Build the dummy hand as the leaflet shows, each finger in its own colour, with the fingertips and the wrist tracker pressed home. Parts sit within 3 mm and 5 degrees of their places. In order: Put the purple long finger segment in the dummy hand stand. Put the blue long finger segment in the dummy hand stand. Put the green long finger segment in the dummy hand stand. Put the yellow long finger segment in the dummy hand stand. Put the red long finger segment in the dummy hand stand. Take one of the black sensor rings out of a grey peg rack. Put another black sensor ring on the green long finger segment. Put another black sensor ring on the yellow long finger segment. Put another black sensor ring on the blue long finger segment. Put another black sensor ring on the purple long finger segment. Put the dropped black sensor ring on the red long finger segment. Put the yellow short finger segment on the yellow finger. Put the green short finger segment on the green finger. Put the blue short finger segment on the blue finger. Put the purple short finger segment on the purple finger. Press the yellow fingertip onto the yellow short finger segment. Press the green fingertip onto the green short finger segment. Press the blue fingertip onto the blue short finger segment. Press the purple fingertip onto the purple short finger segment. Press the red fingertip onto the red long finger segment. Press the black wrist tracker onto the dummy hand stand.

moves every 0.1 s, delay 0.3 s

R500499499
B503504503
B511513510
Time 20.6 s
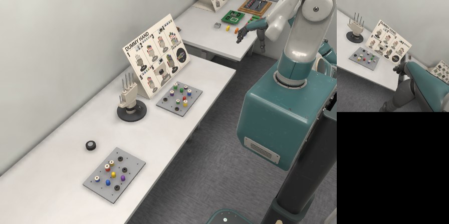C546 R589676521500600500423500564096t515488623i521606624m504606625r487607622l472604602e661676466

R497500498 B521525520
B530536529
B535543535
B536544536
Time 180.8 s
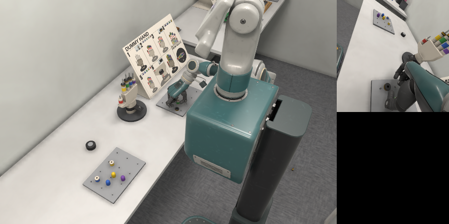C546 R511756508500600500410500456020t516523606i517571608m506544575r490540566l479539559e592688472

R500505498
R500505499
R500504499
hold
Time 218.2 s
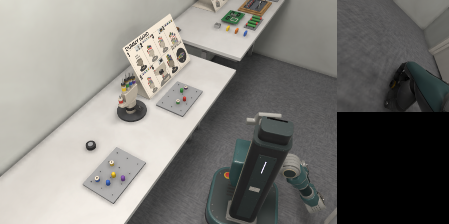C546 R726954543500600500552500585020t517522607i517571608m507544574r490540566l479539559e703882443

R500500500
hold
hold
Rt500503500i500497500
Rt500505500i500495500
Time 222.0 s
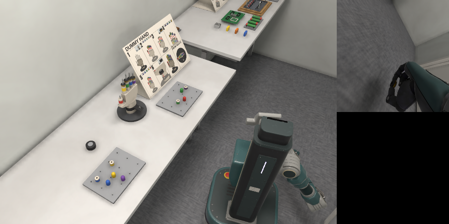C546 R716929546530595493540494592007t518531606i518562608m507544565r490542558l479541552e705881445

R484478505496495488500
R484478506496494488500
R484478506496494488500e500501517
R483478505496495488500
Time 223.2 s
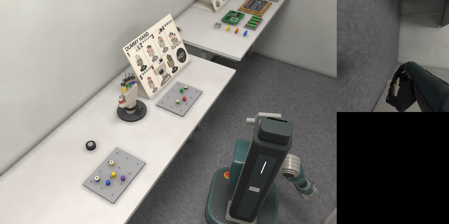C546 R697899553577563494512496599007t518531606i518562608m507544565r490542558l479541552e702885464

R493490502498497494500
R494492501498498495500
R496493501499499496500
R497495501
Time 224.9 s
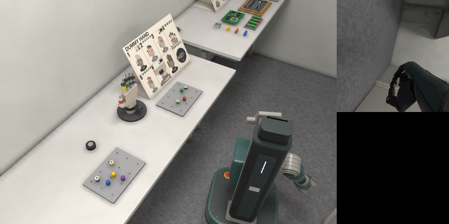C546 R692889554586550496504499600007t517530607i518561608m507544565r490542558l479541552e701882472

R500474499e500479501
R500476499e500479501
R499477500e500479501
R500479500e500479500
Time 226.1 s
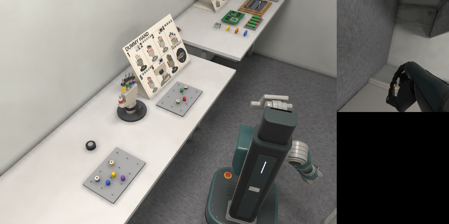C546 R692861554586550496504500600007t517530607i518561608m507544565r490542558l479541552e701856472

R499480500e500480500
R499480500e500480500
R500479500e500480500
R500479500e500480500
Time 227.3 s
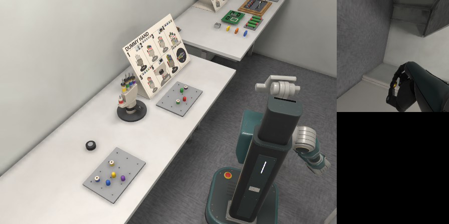C546 R692834554586550496504500600007t517530607i518561608m507544565r490542558l479541552e701830472

R499479500e500479500
R499477500e500479500
R499478499e500479500
R500479500e500479500
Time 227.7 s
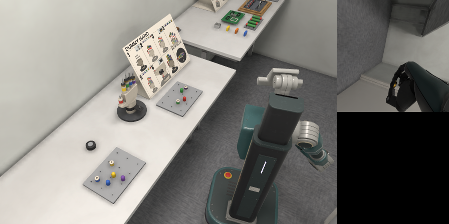C546 R692826554586550496504500600007t517530607i518561608m507544565r490542558l479541552e701821472

R500480500e500479499
R499479499e500479500
R499479499e500479500
R499478500e501479500
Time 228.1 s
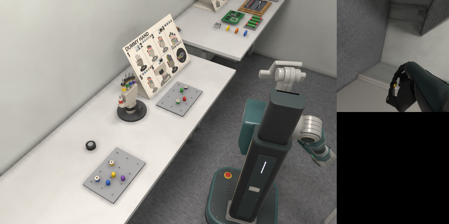C546 R692817554586550496504500600007t517530607i518561608m507544565r490542558l479541552e701812472

R500480500e500479500
R499482500e500480498
R499486499e500480497
R499490499
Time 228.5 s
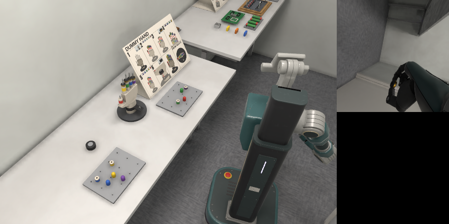C546 R692808554586550496504500600007t517530607i518561608m507544565r490542558l479541552e701803472

R500493500e500493499
R499496500
hold
hold
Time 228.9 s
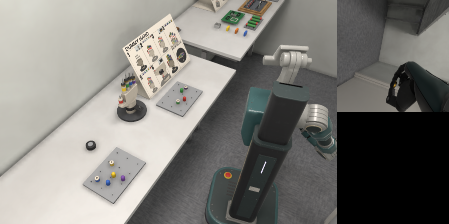C546 R692802554586550496505500600007t517530607i518561608m507544565r490542558l479541552e701796472

hold
hold
R500497500
R500494500e501494500
R499490499e501489500
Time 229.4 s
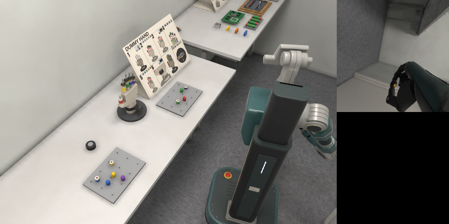C546 R692801554586550496504500600007t517530607i518561608m507544565r490542558l479541552e701795471

R499487499e501486500
R499484500e500484500
R499480500e500481500
R499477499e500479500
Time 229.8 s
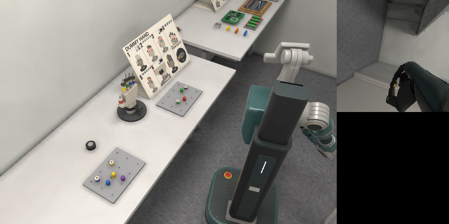C546 R692798554586550496504500600007t517530607i518561608m507544565r490542558l479541552e701793472

R499474499e500479501
R499474500t501502499e500479502
R499478500e500479501
R499480499e501479499
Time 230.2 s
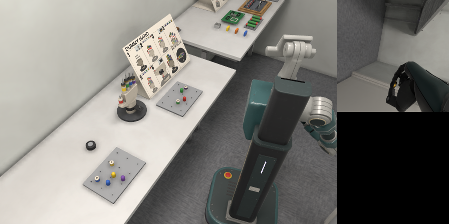C546 R692790554586550496504500600007t517530607i518561608m507544565r490542558l479541552e701785472

R500480499e501479499
R500479499e500479500
R499479500e500479500
R499478500e500479500
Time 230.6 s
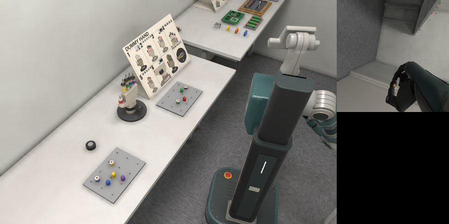C546 R692780554586550496504500600007t518530607i518561608m507544565r490542558l479541552e701776472

R499479500e500479500
R499480499e500479499
R499478499e500479500
R499478499e501479500
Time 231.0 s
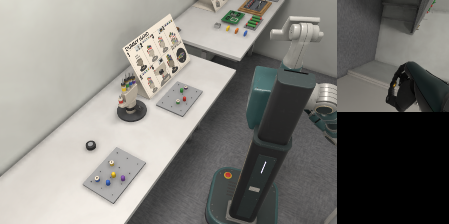C546 R692772555586550496504500600007t518530607i518561608m507544565r490542558l479541552e701767472

R499479500e501479500
R499480500e500479499
R499478499e500479500
R499480499e500479499
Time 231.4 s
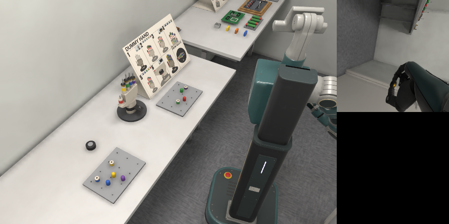C546 R692763554586550496504500600007t518530607i518561608m507544565r490542558l479541552e701759472

R499479500e501479500
R499479500e500479500
R499479499e500479500
R499478499e500479500
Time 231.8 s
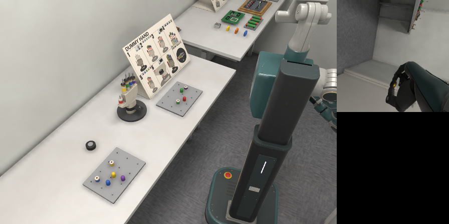C546 R692754554586550496504500600007t518530607i518561608m507544565r490542558l479541552e701750472

R499478499e501479500
R499480500e500479500
R499480500e500479499
R499478499e500479500
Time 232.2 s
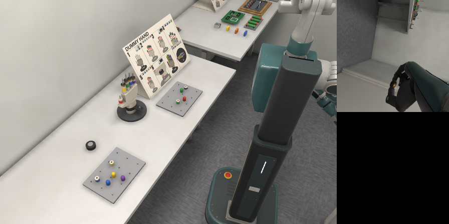C546 R692744554586550496504500600007t518530607i518561608m507544565r490542558l479541552e701741472

R499479499e501479500
R499480499e501479500
R499480500e500479499
R499478499e500479499
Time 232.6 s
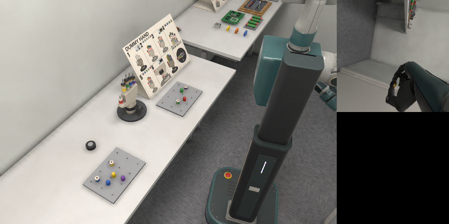C546 R692736554586550496504500600007t518530607i518561608m507544565r490542558l479541552e701732472

R498478499t499502499e500479500
R499478499e501479500
R499480500e500479500
R499480500e500479500
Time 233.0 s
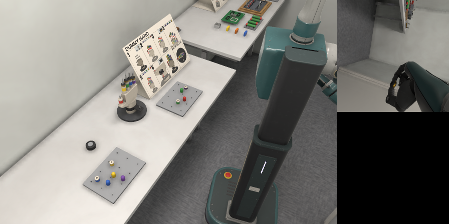C546 R692727554586550496504500600007t518530607i518561608m507544565r490542558l479541552e701723472

R498479499e500479500
R499480499e501479499
R499483499e500480498
R499488499e500483498
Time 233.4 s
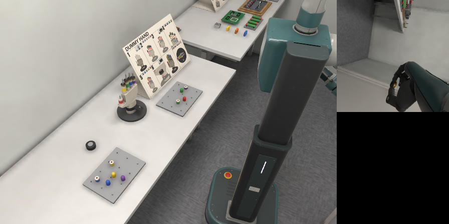C546 R692718555586550496504500600007t517530607i518561608m507544565r490542558l479541552e701714472

R498491500e500488499
R499494500
hold
hold
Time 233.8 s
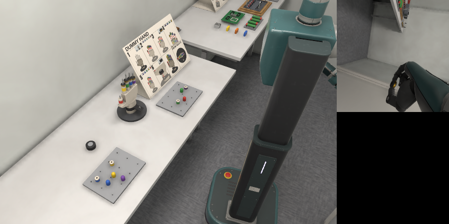C546 R692712554586550496505500600007t517530607i518561608m507544565r490542558l479541552e701706472

B500500501
B498503506
B496507514
R497499499 B493512523
B490515530
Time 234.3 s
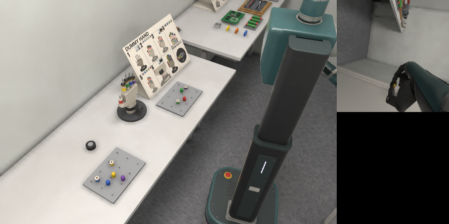C546 R692711555586550496504500600007t517530607i518561608m507544565r490542558l479541552e701705472

B487519538
B485522545
B483526551
B481529557
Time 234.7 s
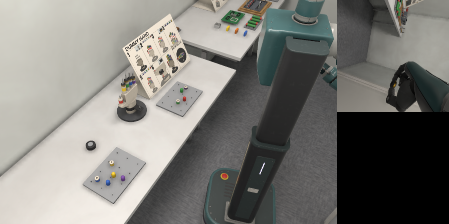C546 R681711558586550502498500600007t517530607i518561608m507544565r490542558l479541552e695705476

B479531563
B477533568
B475535572
B473537576
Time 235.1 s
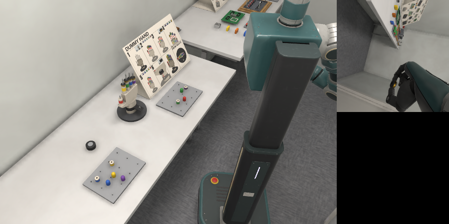C546 R653711563585550514484500599007t517530607i518561608m507544565r490542558l479541552e679705484

B472539580
B472540582
B471541584
B470541585
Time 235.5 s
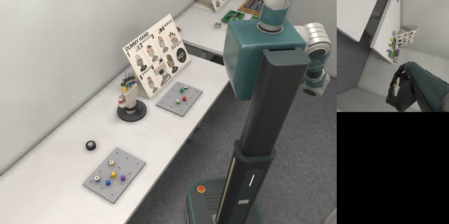C546 R612711564580550532463500593007t517530607i518561608m507544565r490542558l479541552e654705492

B470541585
B471541584
B471540583
B472539581
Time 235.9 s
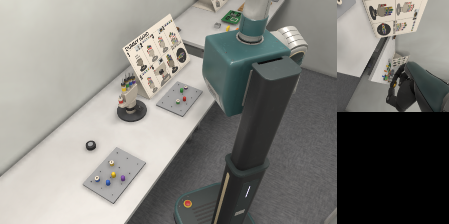C546 R571711555571550549444500583007t517530607i518561608m507544565r490542558l479541552e624705494

B473538578
B475537575
B476534571
B478532566
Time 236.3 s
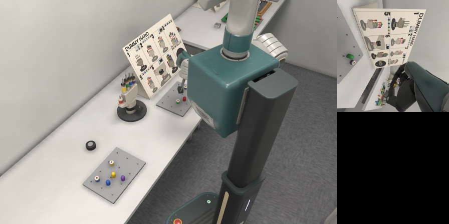C546 R524711531555550567423500564007t517530607i518561608m507544565r490542558l479541552e595705488

B480530560
B482527554
B484524548
B486520541
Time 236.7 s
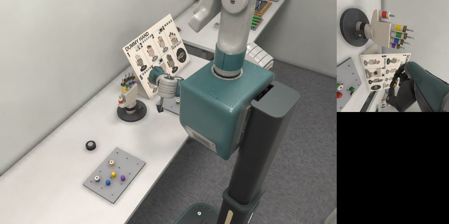C546 R496711508542550576412500548007t517530607i518561608m507544565r490542558l479541552e572705478

B489517533
B492513526
B494509519
B497505511
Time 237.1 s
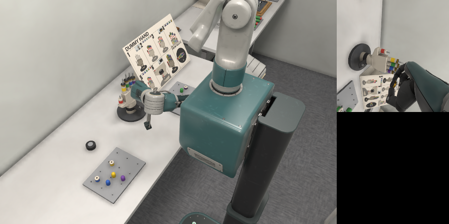C546 R475711483528550582405500533007t517530607i518561608m507544565r490542558l479541552e557705468

hold
hold
hold
hold
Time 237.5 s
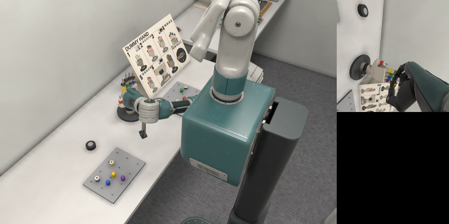C546 R468711474523550583404500527007t517530607i518561608m507544565r490542558l479541552e551705464

hold
R499500499501500500500
R498500500502501499500
R496501501503501499500
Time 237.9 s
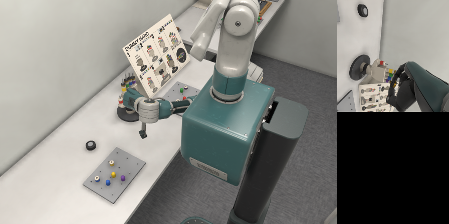C546 R468711474523550583404500527007t517530607i518561608m507544565r490542558l479541552e551705464

R493501502505501498500
R490502504507502498500
R488503506508503498500
R486505507509503497500
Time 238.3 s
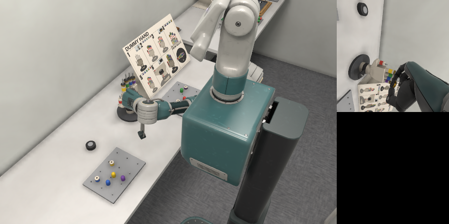C546 R467711475524548584404500528007t517530607i518561608m507544565r490542558l479541552e550705464

R484505508511503496500
R482505509512503496500
R481505509512503496500
R482505509512503495500
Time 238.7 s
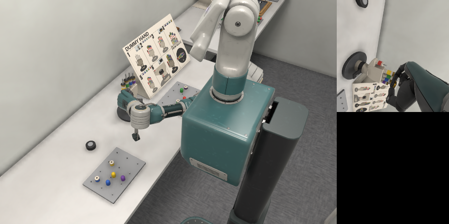C546 R463712477528539588405500531007t517530607i518561608m507544565r490542558l479541552e544706462

R482505510512504495500
R483506511512504496500
R485506512511503497500
R489506513508502498500
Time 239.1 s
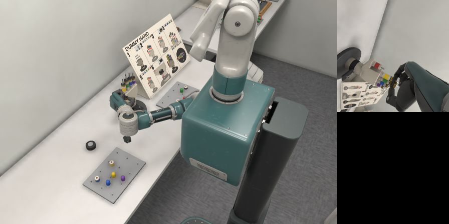C546 R455714482536519592407500536007t517530607i518561608m507544565r490542558l479541552e535705460

R492506514505501498500
R495505512
R497504508
R499503506e498496505
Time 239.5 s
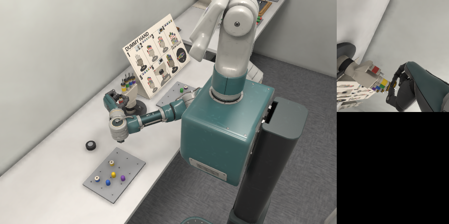C546 R448717488541503591409499541007t517530607i518561608m507544565r490542558l479541552e528704458

R500502506
R500502506
R500502505
R500502504
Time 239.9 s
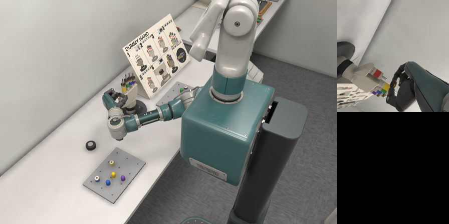C546 R447719492541501591409499541007t517530607i518561608m507544565r490542558l479541552e526703459

R500501503
hold
hold
R501500499
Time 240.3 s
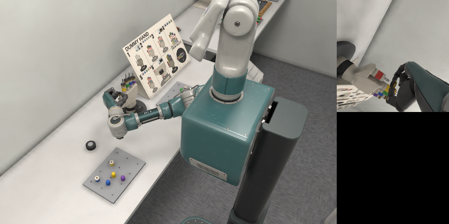C546 R446720495541501591409499541007t517530607i518561608m507544565r490542558l479541552e527702460

hold
hold
hold
R500499497
hold
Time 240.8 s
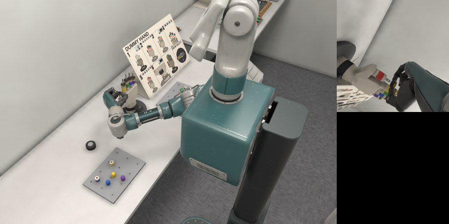C546 R446720496541501591409499541007t517530607i518561608m507544565r490542558l479541552e527702461

R501499497
hold
hold
hold
R500500499501500500500
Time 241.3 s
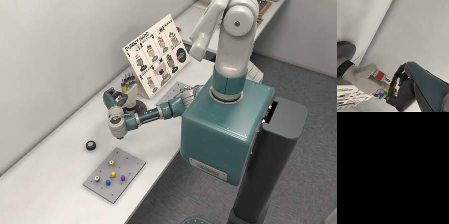C546 R446720495541501591409499541007t517530607i518561608m507544565r490542558l479541552e527702460

R500501500
R500502500
R500502499501501500500
R500502499
R499502499
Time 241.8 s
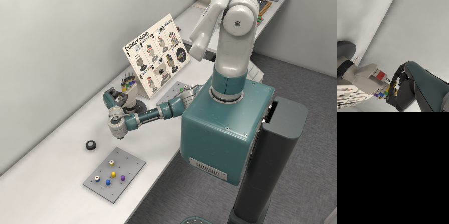C546 R446720495541500591409499541007t517530607i518561608m507544565r490542558l479541552e527702460

hold
R500501498
hold
R501500498
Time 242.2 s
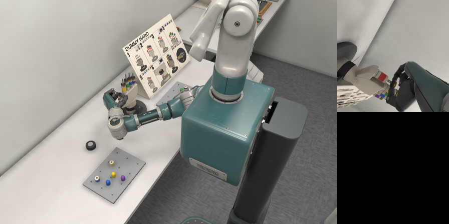C546 R446722496542499591409499542007t517530607i518561608m507544565r490542558l479541552e526703460

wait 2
R500500499
R500501499
hold
R501500498
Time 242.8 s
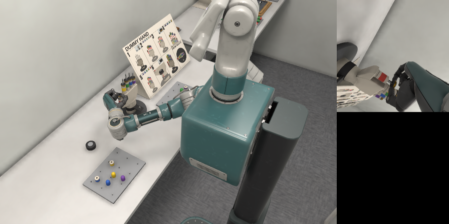C546 R446722495542499591409499542007t517530607i518561608m507544565r490542558l479541552e526703459

R501501498
R500501499
R500502499
R500502499
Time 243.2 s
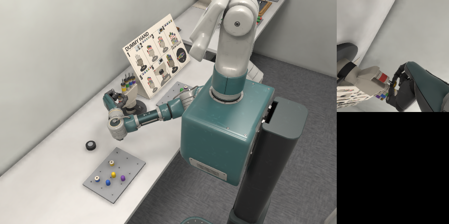C546 R446722496542499591409498542007t517530607i518561608m507544565r490542558l479541552e526703459

R500502499t499503498i500495499
R500502499
R501502499
R501502499
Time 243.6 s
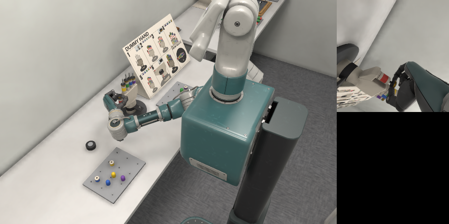C546 R446724495542499591409499542007t517530607i518561608m507544565r490542558l479541552e526703459

R500501499
R500501498
R500501499
hold
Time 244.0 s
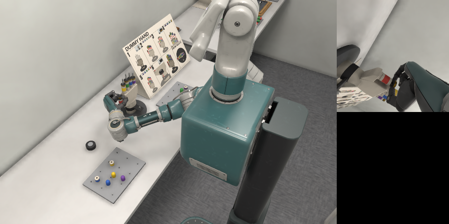C546 R446725496542499591409498542006t517531607i518561609m507544565r490542558l479541552e526703458

R501500499
hold
Rt500501499i501495497
hold
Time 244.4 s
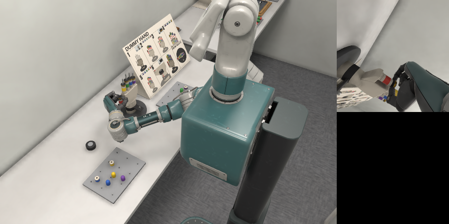C546 R446725496542499591409499542006t517531607i518561609m507544565r490542558l479541552e525703458

R500499499i501496497
Rt500501500i500499500
Rt500499500i500501501
Ri500501501
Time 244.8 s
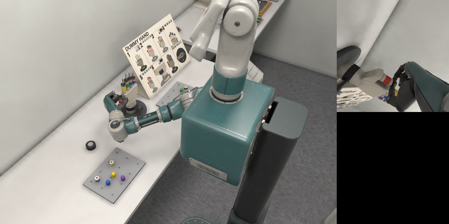C546 R446725496542499591409499542007t517531607i518561608m507544565r490542558l479541552e526703458

Rt500498500i500502500
Rt500497500i500503499
Rt500494501i499507499m500500502r500500501l500500501
Rt500494499m500499505r500499504l500499502
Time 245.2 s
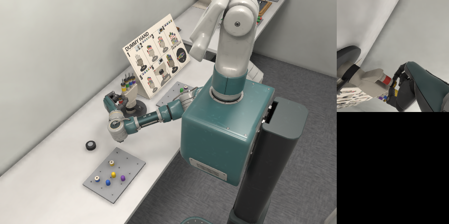C546 R446725495542499591409499542008t517530607i518562609m507544565r490542558l479541552e525703458

Rt500497499m500500506l501497503
Rt500500499m500500506r500500504l500499505
Rm500500505r500501503
Rr500500502l500500503
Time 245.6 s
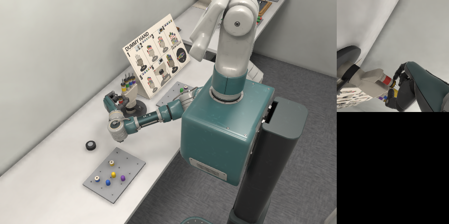C546 R446725496542499591409499542017t517524607i517569608m507544567r490542559l479541553e526703458

Rr500500502l500500502
hold
Rr500499502
Ri500499499
